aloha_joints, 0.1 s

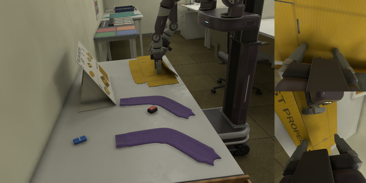R joints -22 40 47 93 19 -35 -90, 464 -71 85, 58 3 -81, 81 4 58, 94. L joints -16 66 20 75 0 19 15, 471 73 15, 0 0 -100, -1 -100 0, 94. Torso joints 776. Base. Camera 673 1447 556, -3 -89 -45, -99 8 -8
[-0.273, 1.146, 0.354, 1.306, -0.002, 0.332, 0.260, 1.00, -0.386, 0.692, 0.820, 1.627, 0.338, -0.616, -1.571, 1.00, 0.776, 0.000, 0.000, 0.000]

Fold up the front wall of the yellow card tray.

[-0.272, 1.179, 0.357, 1.286, 0.001, 0.322, 0.245, 1.00, -0.409, 0.634, 0.853, 1.695, 0.344, -0.661, -1.548, 1.00, 0.775, 0.000, 0.000, 0.000]
